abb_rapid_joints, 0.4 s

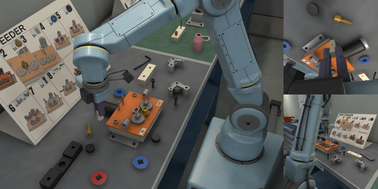R joints -7 19 36 98 -34 79 -41, 439 262 96, 1 0 -100, 91 -42 0, 9. Torso joints 355. Camera 63 773 698, 33 -68 -66, -91 -41 -3
MoveAbsJ [-6.6,18.8,36.4,98.3,-34.5,78.6,-41.2], vmax, fine, tool0;
g_MoveTo 8.9;
Set_torso [355.0];

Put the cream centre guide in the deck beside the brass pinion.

MoveAbsJ [5.5,5.5,39.6,112.2,-25.0,74.8,-70.1], vmax, fine, tool0;
g_MoveTo 0.0;
